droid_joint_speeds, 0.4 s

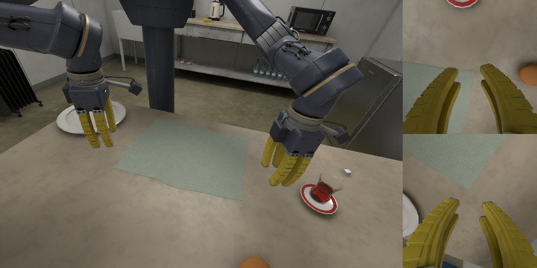R joints 66 33 -77 96 -147 112 -66, 591 -163 129, 0 0 -100, 100 2 0, 39. L joints 61 19 -48 53 89 -116 -39, 757 250 114, 2 -2 -100, 99 -17 2, 38. Camera 1002 -21 453, -76 22 -62, 21 97 9

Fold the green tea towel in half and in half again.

[-0.13, -0.07, -0.09, -0.16, 0.00, -0.26, 1.13, 0.78, -0.08, -0.20, -0.10, -0.10, -0.18, 0.16, -0.60, 0.76]
